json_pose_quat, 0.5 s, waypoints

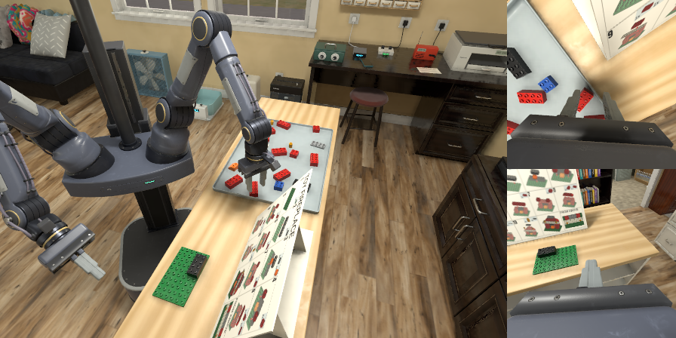R 578 -46 127, 61 59 -53, 69 -72 0, 0. L 359 419 88, 1 0 -100, 28 -96 0, 43. Base. Camera 1012 210 765, -72 22 -66, 29 96 0
{"right": {"position": [0.578, -0.046, 0.127], "rotation": [0.182, -0.811, -0.327, -0.450], "gripper": 0.000}, "left": {"position": [0.359, 0.419, 0.088], "rotation": [0.002, 0.990, 0.141, 0.002], "gripper": 0.043}, "base": [0.000, 0.000, 0.000]}

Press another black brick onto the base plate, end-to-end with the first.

{"right": {"position": [0.578, -0.045, 0.127], "gripper": 0.001}, "left": {"position": [0.345, 0.598, 0.075], "rotation": [0.001, 0.921, 0.391, -0.002]}}
